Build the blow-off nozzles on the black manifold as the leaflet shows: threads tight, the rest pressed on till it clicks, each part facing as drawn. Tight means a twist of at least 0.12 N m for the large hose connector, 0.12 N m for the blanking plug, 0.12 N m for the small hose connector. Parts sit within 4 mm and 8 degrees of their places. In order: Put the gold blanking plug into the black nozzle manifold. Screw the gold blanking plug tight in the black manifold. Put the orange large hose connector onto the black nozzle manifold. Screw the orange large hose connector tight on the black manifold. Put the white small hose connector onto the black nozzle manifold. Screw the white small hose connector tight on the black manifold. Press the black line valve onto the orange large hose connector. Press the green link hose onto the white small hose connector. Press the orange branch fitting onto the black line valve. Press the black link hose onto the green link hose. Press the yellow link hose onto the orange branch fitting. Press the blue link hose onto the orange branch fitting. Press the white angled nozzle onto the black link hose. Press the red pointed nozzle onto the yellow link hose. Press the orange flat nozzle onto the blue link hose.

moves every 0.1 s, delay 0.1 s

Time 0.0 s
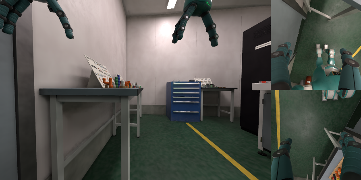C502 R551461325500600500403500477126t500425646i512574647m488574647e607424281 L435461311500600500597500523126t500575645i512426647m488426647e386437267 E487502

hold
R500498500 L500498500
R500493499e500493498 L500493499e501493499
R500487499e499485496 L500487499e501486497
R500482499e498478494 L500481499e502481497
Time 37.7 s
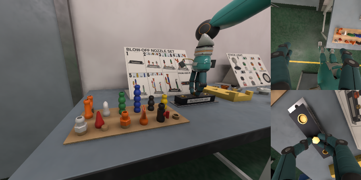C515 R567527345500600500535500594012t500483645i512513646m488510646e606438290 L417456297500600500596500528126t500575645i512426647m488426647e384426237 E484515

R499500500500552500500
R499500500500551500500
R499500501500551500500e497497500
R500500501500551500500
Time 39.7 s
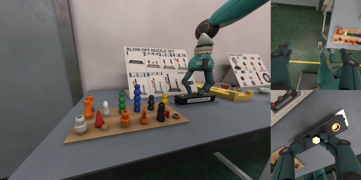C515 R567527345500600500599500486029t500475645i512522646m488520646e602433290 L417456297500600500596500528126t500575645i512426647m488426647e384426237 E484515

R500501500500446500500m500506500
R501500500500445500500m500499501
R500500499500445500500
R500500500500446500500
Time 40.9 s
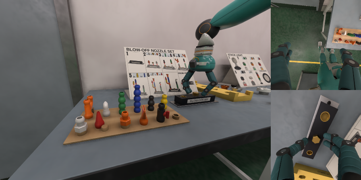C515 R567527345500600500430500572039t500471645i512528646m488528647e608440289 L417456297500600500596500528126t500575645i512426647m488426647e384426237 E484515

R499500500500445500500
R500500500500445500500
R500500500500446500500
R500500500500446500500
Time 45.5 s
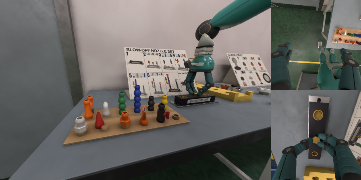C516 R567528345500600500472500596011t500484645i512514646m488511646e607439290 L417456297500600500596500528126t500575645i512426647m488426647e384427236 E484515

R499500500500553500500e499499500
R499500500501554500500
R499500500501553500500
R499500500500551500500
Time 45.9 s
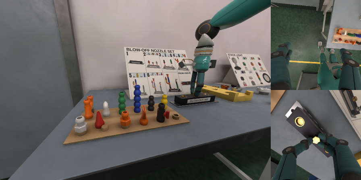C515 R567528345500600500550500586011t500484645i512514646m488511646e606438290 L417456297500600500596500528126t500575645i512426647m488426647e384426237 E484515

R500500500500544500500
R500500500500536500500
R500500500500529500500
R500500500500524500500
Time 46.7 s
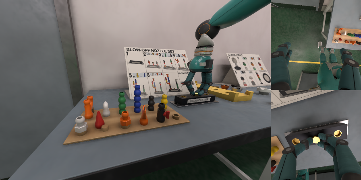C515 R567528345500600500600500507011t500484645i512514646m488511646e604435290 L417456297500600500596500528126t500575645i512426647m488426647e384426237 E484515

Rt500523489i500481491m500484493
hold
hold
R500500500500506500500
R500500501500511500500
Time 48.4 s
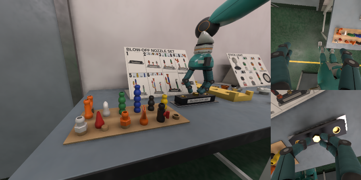C516 R566524345500600500600500494028t500476645i512522646m488520646e604434289 L417456297500600500596500528126t500575645i512426647m488426647e384426236 E484515

R467481481500482500500m500504500e497494498
R459489476500477500500e491493501
R457496473499477500500m500499500e485492504
R455498472499477500500e484495507
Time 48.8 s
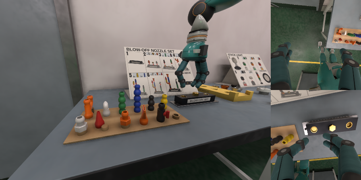C515 R552517336500600500598500522038t500472645i512526646m488528646e602430288 L417456297500600500596500528126t500575645i512426647m488426647e384426237 E484515

R455498472500477500500e485499509
R455496472500477501500e483503511
R456495474499478501500e481503511
R465496480499482500500e484504510
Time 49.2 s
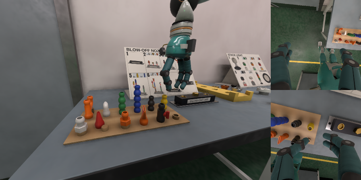C515 R532516324500600500584500554037t500472645i512527646m488527646e595429292 L417456297500600500596500528126t500575645i512426647m488426647e384426237 E484515

R475497485500487500500e487502507
R480498487500489501500e492508508
R480499488500489501500e498524514
R483500490499491500500e502538518
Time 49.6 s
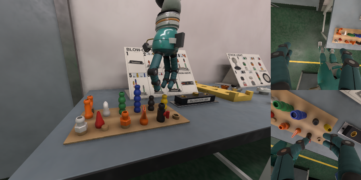C515 R520514317500600500571500571037t500472645i512527646m488527646e588431296 L417456297500600500596500528126t500575645i512426647m488426647e384426237 E484515

R491499495500495500500e507541515
Re505527508
R500499500500500501500
hold
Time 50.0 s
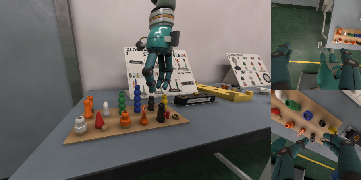C515 R517514315500600500566500575037t500472645i512527646m488527646e590446302 L417456297500600500596500528126t500575645i512426647m488426647e384426236 E484515

hold
R499500500
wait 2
R504494498500497500500e503492496
R510487496500493500500e509487492
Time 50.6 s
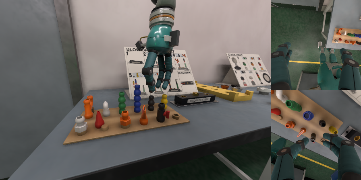C515 R517514315500600500566500575037t500472645i512527646m488527646e590446302 L417456297500600500596500528126t500575645i512426647m488426647e384426237 E484515

R517481494500490500500e515482487
R522479492500488500500e521484484
R526479489500486500500
R529481487499485499500
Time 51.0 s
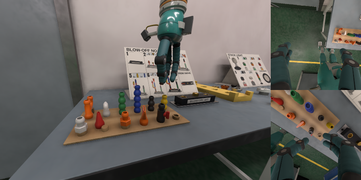C515 R523507312499600501555500584037t500472645i512527646m488527646e596440296 L417456297500600500596500528126t500575645i512426647m488426647e384427236 E484515

R530484488500486499500
R528489488500487499500
R524492490499489500500
R519494492499492500500
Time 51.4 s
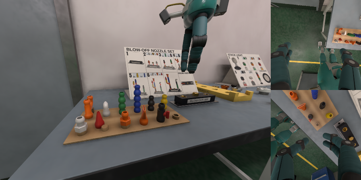C515 R536500307500600501535499594037t500472645i512527646m488527646e609439288 L417456297500600500596500528126t500575645i512426647m488426647e384426237 E484515

R510497496500496499500
R503499499
hold
hold
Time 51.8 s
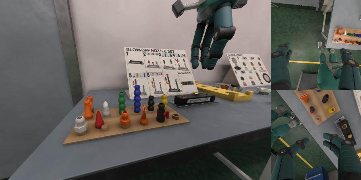C515 R541498305500600500528500596037t500472645i512527646m488527646e613439285 L417456297500600500596500528126t500575645i512426647m488426647e384426237 E484515

hold
hold
R501500501
R503499502500501500500
R505498503501502500500
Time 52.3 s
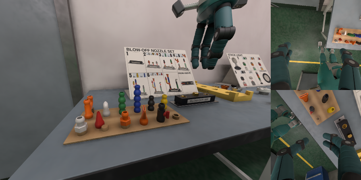C515 R542498305501600500529500596037t500472645i512527646m488527646e613439285 L417456297500600500596500528126t500575645i512426647m488426647e384426236 E484515

R506498503502503500500
R507497504502504500500
R508497505501504500500
R510496506502505500500e506497492
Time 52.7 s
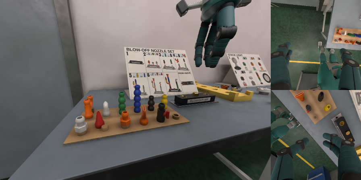C515 R545497307500600502533498594037t500472645i512527646m488527646e615439283 L417456297500600500596500528126t500575645i512426647m488426647e384426237 E484515

R512496506502506500500e507496490
R512495506502506500500e508497490
R513496506502507501500e509500490
R514496507503507501500e511502489
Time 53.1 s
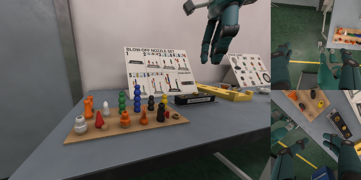C515 R550495310500600505542495591037t500472645i512527646m488527646e618438279 L417456297500600500596500528126t500575645i512426647m488426647e384427237 E484515

R515496507502508501500e511503489
R515496506502508502500e511505489
R515496506502508503500e512506488
R516498506502509503500
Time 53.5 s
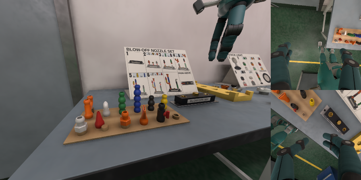C515 R556493312498600509552494585037t500472645i512527646m488527646e623440274 L417456297500600500596500528126t500575645i512426647m488426647e384427236 E484515

R515499506501509504500
R513500506500509504500
R512501506500508505500
R510503505500508506500e512518494
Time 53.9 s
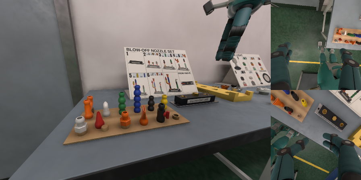C515 R562493315493599510564496577037t500472645i512527646m488527646e628444270 L417456297500600500596500528126t500575645i512426647m488426647e384427236 E484515

R508505504499507506500e510522497
R504506505499507508500e509525499
R501508505498506509500e508526500
R498509505497505508500e505526504
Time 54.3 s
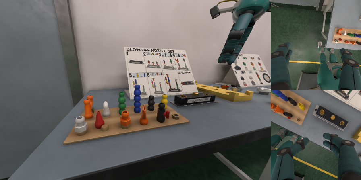C515 R565495317484598510571505570037t500472645i512527646m488527646e633452268 L417456297500600500596500528126t500575645i512426647m488426647e384427236 E484515

R494509505497504508500e502525507
R489509505497502508500e500524509
R485510504497501507500e497524513
R481510503496500507500e494526516 Le500500499
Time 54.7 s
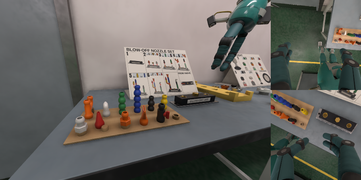C515 R561499319472596506573517566037t500472645i512527646m488527646e634463270 L417456297500600500596500528126t500575645i512426647m488426647e384426236 E484515

R477509503496498507500e492525518
R474508502496497507500e489522520
R471506501496496506500e486519522
R468506500496495505500e482517525
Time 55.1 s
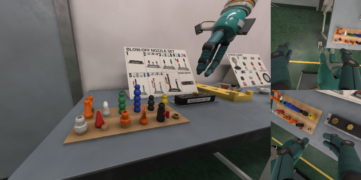C515 R550503320463593499569528567037t500472645i512527646m488527646e630473278 L417456297500600500596500528126t500575645i512426647m488426647e384426236 E484515

R465504499497494504500e480513526
R464504497497493502500e478510527
R464501495498492501500e477506526
R464500493498491501500e474502526
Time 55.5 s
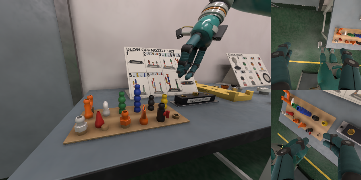C515 R535504319460591490561535572037t500472645i512527646m488527646e621479290 L417456297500600500596500528126t500575645i512426647m488426647e384426236 E484515

R465499492499491500500e473499525
R466499491500491498500e472496524
R467498489500491497500e471492523
R469497489501491497500e471489521
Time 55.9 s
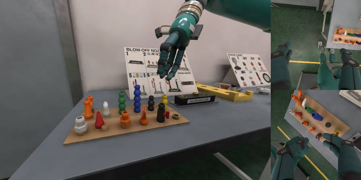C515 R519504315463592484551534579037t500472645i512527646m488527646e608479301 L417456297500600500596500528126t500575645i512426647m488426647e384426236 E484515

R472497489502492496500e472488519
R474497488502492495500e472485517
R477498488503492495500e471483515
R479498490504493495500e474482512
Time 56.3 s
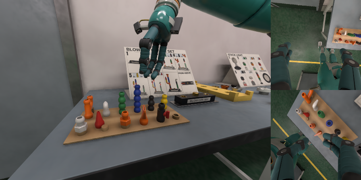C515 R507503309472594482542529586037t500472645i512527646m488527646e595474310 L417456297500600500596500528126t500575645i512426647m488426647e384426236 E484515

R482499490504494494500e474482510
R484498491504494494500e475480508
R487499491504494494500e476482507
R489498492505495494500e479482505
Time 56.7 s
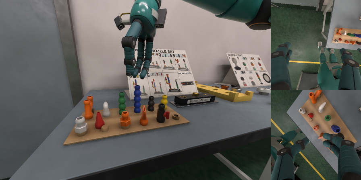C515 R500503305483598486536520591037t500472645i512527646m488527646e584465315 L417456297500600500596500528126t500575645i512426647m488426647e384426236 E484515

R491498494505496494500e481481503
R492498495505496495500e483482502
R493500496504497495500e483484501
R494499496504498496500e485485500
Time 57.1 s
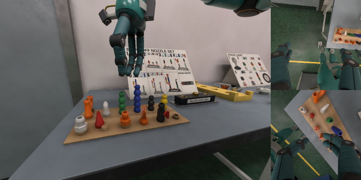C515 R496502303492599492531510595037t500472645i512527646m488527646e575457317 L417456297500600500596500528126t500575645i512426647m488426647e384426237 E484515

R496498497504498497500e489486499
R497501498503498497500e490492500
R498499499503498497500
R499500499502499497500
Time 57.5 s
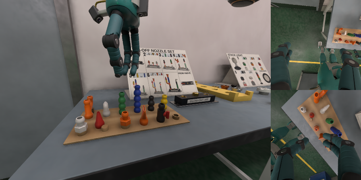C515 R495502302498600498528503596037t500472645i512527646m488527646e569452316 L417456297500600500596500528126t500575645i512426647m488426647e384426236 E484515

R498499499502499499500e496493499
hold
hold
hold
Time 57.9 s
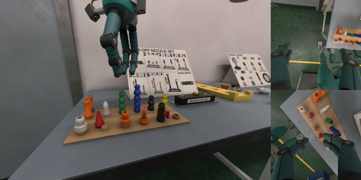C515 R494502301500600500527500596037t500472645i512527646m488527646e567449316 L417456297500600500596500528126t500575645i512426647m488426647e384426236 E484515

R500502501500492500500
R500504500500483499500
R500506500500474500500
R500507500500468500500
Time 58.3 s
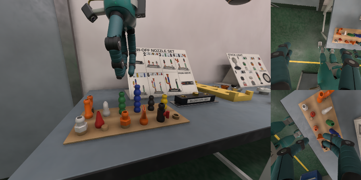C515 R494503301500600500510500600037t500472645i512527646m488527646e567451316 L417456297500600500596500528126t500575645i512426647m488426647e384426236 E484515

R500509500500466500500
R499509500500465500500
R500508500500464500500
R500508500500464500500e501506501
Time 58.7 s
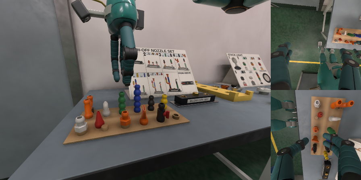C515 R494507301500600500458500591037t500472645i512527646m488527646e567455317 L417456297500600500596500528126t500575645i512426647m488426647e384426236 E484515

R500509500500464500500e502506501
R500509500500464500500e500507501
R500508500500465500500
R500508500500465500500
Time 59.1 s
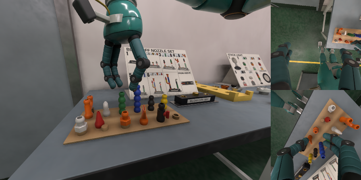C515 R494510302500600500417500556037t500472645i512527646m488527646e567458318 L417456297500600500596500528126t500575645i512426647m488426647e384426236 E484515

R500508500500464500500
R500508501500464500500
R500508500500464500500
R500508500500464500500
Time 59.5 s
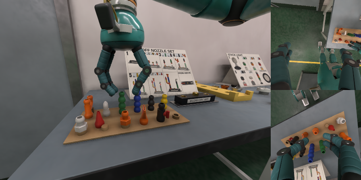C515 R494514302500600500400500504037t500472645i512527646m488527646e567462318 L417456297500600500596500528126t500575645i512426647m488426647e384426236 E484515

R500509500500465500500
R500509500500465500500e502504500
R500508500500464501500
R501508500500464501500
